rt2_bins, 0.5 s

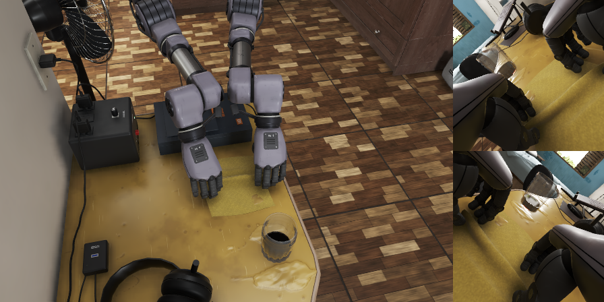R 743 -61 15, 2 0 -100, 98 21 2, 30, tips 14 15 124, 21 58 125, 5 62 125, -12 60 122, -31 61 109. L 742 68 14, 2 0 -100, -98 21 -2, 18, tips 15 -32 123, 22 -64 125, 5 -66 125, -12 -62 122, -32 -64 109. Base. Camera 1267 -136 733, -65 14 -74, 22 98 0

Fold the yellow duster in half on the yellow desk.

0 128 129 128 128 128 128 199 128 128 128 127 122 128 128 122 128 129 120 128 129 122 128 128 127 128 128 128 128 232 128 125 127 128 132 127 128 131 128 128 130 128 128 132 128 128 128 128
